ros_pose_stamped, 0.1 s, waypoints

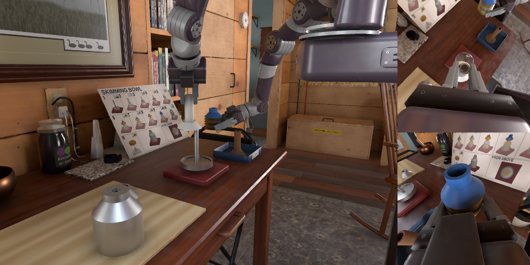R 547 -264 861, 66 65 -37, 71 -71 0, 79. L 435 106 1019, 31 -53 -79, -87 -50 -1, 25. Base. Camera 12 752 1103, 50 -83 -23, -86 -52 -1
right_pose: {position: {x: 0.5469, y: -0.2638, z: 0.8606}, orientation: {x: -0.766, y: -0.316, z: -0.517, w: 0.214}}
right_gripper: {position: 0.0790}
left_pose: {position: {x: 0.4346, y: 0.1060, z: 1.0194}, orientation: {x: 0.819, y: -0.474, z: 0.280, w: 0.159}}
left_gripper: {position: 0.0252}
base: {forward: 0.0000, left: 0.0000, turn_left: 0.000}

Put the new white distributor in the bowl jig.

right_pose: {position: {x: 0.5466, y: -0.2633, z: 0.8613}, orientation: {x: -0.767, y: -0.312, z: -0.519, w: 0.213}}
right_gripper: {position: 0.0680}
left_pose: {position: {x: 0.4478, y: 0.0524, z: 1.0388}, orientation: {x: 0.819, y: -0.474, z: 0.279, w: 0.162}}
left_gripper: {position: 0.0139}
base: {forward: 0.0009, left: -0.0006, turn_left: -0.001}
